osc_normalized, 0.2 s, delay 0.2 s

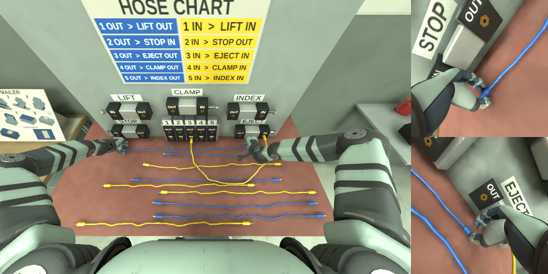R 557 -229 855, 22 -8 -97, 97 3 22, 15, tips 13 26 104, 20 54 105, 5 54 105, -9 34 55. L 554 456 834, 1 8 -100, -100 -2 -1, 21, tips 12 -22 104, 20 -56 105, 6 -57 105, -8 -33 56. Base. Head 0 54. Camera 129 1 1545, 58 0 -81, 0 -100 0

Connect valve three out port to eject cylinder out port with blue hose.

[-0.002, -0.003, -0.059, -0.003, 0.027, -0.001, 0.55, -0.001, -0.006, 0.002, 0.000, 0.000, 0.000, 0.000, 0.000, 0.000, 0.000, 0.000, 0.000, -0.002, -0.001, -0.008, 0.000, 0.000, 0.000, 0.47, 0.000, 0.000, 0.000, 0.000, 0.000, 0.000, 0.000, 0.000, 0.000, 0.000, 0.000, 0.000, 0.000, 0.000, 0.000, 0.000, 0.000]
